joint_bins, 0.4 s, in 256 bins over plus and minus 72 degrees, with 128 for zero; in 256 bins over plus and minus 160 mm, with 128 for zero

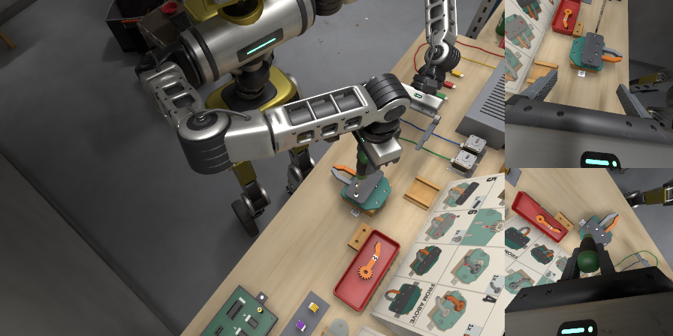R joints 107 4 -97 80 -72 87 -3, 426 55 236, -1 1 -100, -98 20 1, 29. L joints 82 87 -106 121 -56 35 -65, 364 225 119, 26 -72 -65, -94 -34 0, 110. Torso joints 466. Base. Camera 661 -258 881, -49 14 -86, 50 85 -15

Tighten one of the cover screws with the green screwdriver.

122 128 135 128 121 135 39 0 128 128 128 128 128 128 128 255 128 128 128 128
